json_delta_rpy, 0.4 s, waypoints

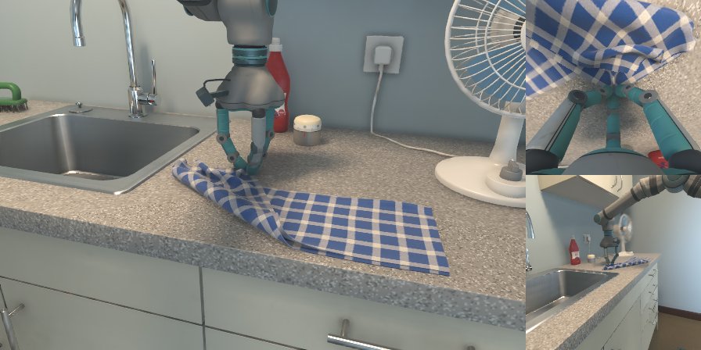R 681 -90 930, 0 0 -100, 82 58 0, 3, tips 0 -12 180, 11 6 180, -9 5 181. Camera 11 -316 1202, 88 26 -39, 29 -96 1

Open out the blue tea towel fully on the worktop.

{"arm": {"position": {"x": -6.1, "y": 3.6, "z": 9.5}, "rotation": {"roll": 0.0, "pitch": 0.0, "yaw": -0.2}, "grip": 0.00, "thumb": {"thumb_x": 0.0, "thumb_y": 16.0, "thumb_z": -9.0}, "index": {"index_x": -18.0, "index_y": -10.0, "index_z": -12.0}, "middle": {"middle_x": 20.0, "middle_y": -12.0, "middle_z": -13.0}}}
